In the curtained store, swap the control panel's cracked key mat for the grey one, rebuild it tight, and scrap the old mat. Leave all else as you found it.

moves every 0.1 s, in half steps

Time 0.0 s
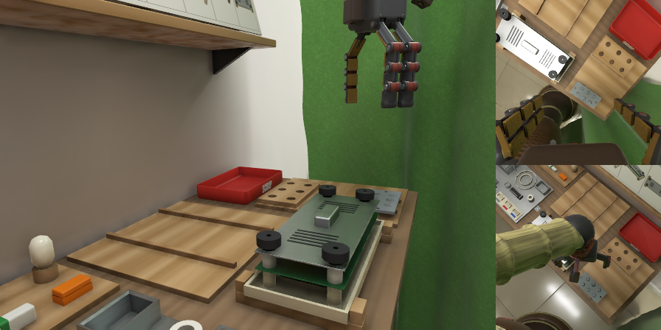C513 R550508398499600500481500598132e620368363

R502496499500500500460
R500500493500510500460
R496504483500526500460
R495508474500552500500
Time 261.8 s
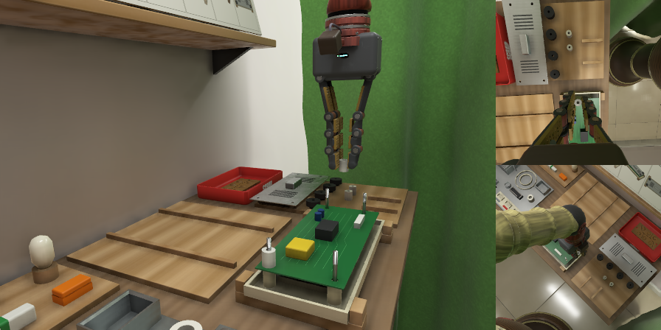C513 R536526386500600501589500454012e603379362

R471498385
R470496384
R468496385
R468498385
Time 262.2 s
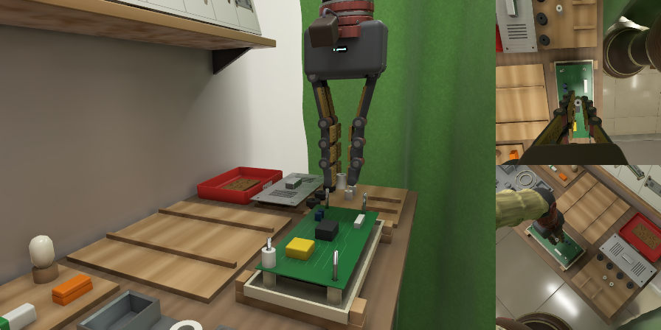C513 R530526362500600501589500454012e600379352

R468500385
R469500386498498501500
R471502397
R478508414498500501500
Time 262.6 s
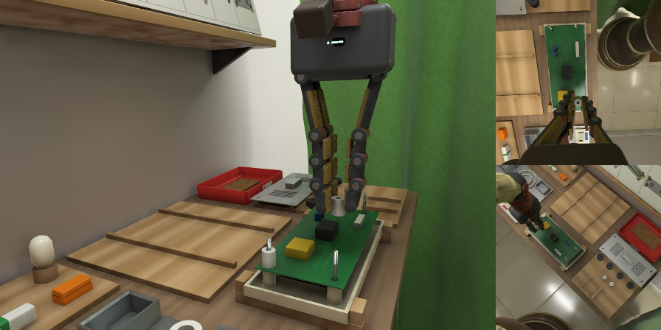C513 R524527339500600501589500454012e596381342

R485512440
R493514467
R498508489
R500502500
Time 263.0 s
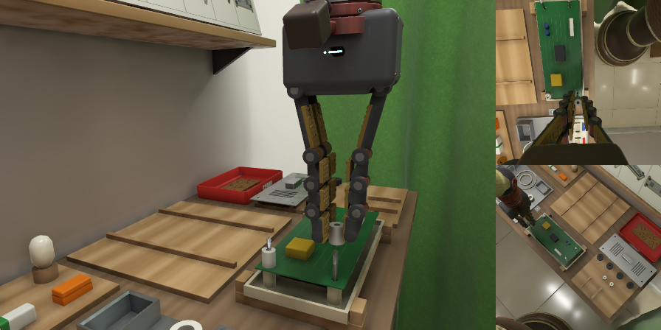C513 R521530331500600500589500454012e593384338

hold
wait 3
R501496502
hold
R502496503
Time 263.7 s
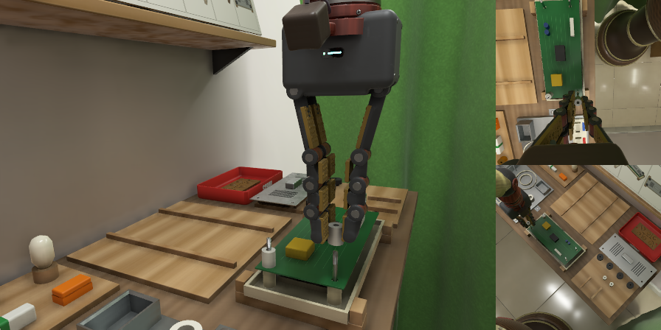C513 R521530331500600500589500454012e593384338

hold
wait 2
R501498502
R501502502
R501504502
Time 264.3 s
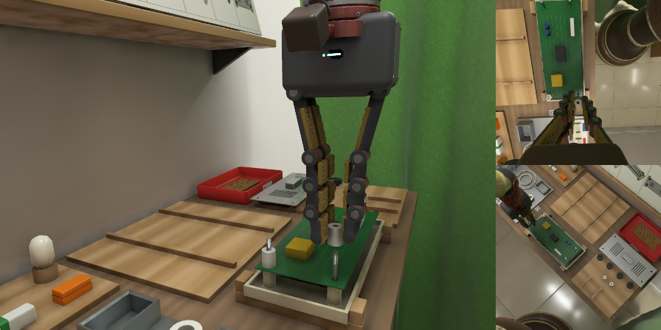C513 R521530331500600500589500454012e593384338

R501504502
R501504502
R503504501
R503504501
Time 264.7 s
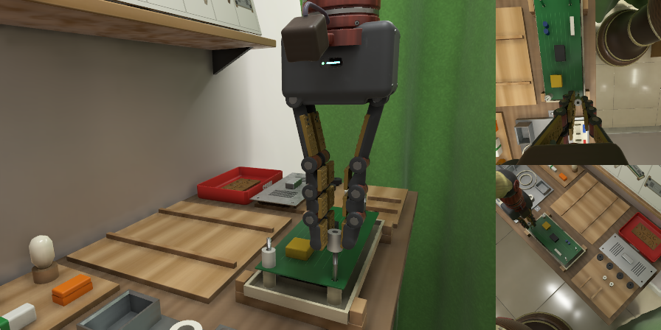C513 R521532331500600500589500454012e592385338

R503504501
R501504502
R501502502
R501502502
